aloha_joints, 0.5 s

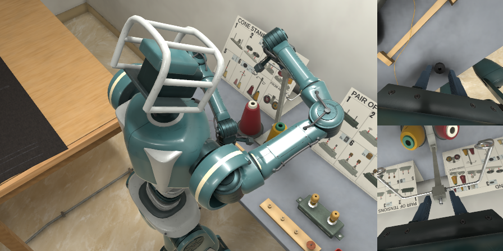R joints 104 14 -86 87 -104 89 73, 544 -1 367, 48 1 -88, 0 100 1, 45. L joints 74 14 -113 115 -116 72 55, 269 8 37, -1 -1 -100, -80 -60 1, 42. Torso joints 477. Base. Camera -283 -577 1271, 35 52 -78, 79 -61 -6
[1.291, 0.248, -1.976, 2.005, -2.029, 1.265, 0.955, 0.38, 1.807, 0.240, -1.500, 1.518, -1.821, 1.558, 1.272, 0.41, 0.477, 0.000, 0.000, 0.000]

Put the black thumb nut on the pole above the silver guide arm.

[1.254, 0.236, -2.008, 1.956, -2.067, 1.231, 0.911, 0.38, 1.808, 0.239, -1.501, 1.517, -1.820, 1.559, 1.272, 0.42, 0.477, 0.000, 0.000, 0.000]
